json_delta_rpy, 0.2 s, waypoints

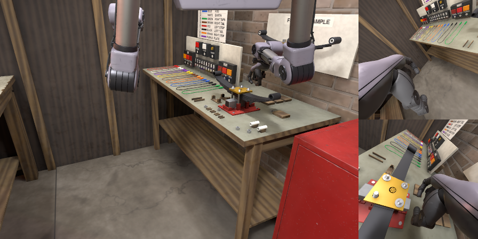R 504 -330 989, -1 1 -100, 100 8 -1, 14, tips 16 26 108, 23 67 109, 5 44 74, -11 40 66, -27 37 60. L 441 300 1144, 0 0 -100, -100 1 0, 38, tips 15 -10 115, 24 -82 117, 5 -43 74, -11 -40 66, -27 -38 59. Base. Camera -686 176 1353, 91 -8 -41, -9 -100 -1

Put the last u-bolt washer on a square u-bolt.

{"right": {"position": {"x": -21.2, "y": -29.8, "z": -1.0}, "rotation": {"roll": -0.7, "pitch": 0.1, "yaw": -18.9}, "thumb": {"thumb_x": 0.4, "thumb_y": 0.7, "thumb_z": -0.5}, "index": {"index_x": -0.1, "index_y": 0.0, "index_z": 0.1}, "middle": {"middle_x": 0.0, "middle_y": 0.0, "middle_z": 0.1}, "ring": {"ring_x": 0.0, "ring_y": 0.0, "ring_z": 0.1}, "little": {"little_x": 0.0, "little_y": 0.0, "little_z": 0.1}}, "left": {"position": {"x": -0.2, "y": -0.2, "z": -0.2}, "rotation": {"roll": 0.1, "pitch": 0.0, "yaw": 0.0}, "thumb": {"thumb_x": 0.1, "thumb_y": 0.1, "thumb_z": 0.0}, "index": {"index_x": -0.3, "index_y": 0.0, "index_z": 0.0}, "middle": {"middle_x": 0.0, "middle_y": 0.2, "middle_z": 0.0}, "ring": {"ring_x": -0.1, "ring_y": 0.0, "ring_z": 0.1}, "little": {"little_x": -0.3, "little_y": 0.0, "little_z": -0.3}}}
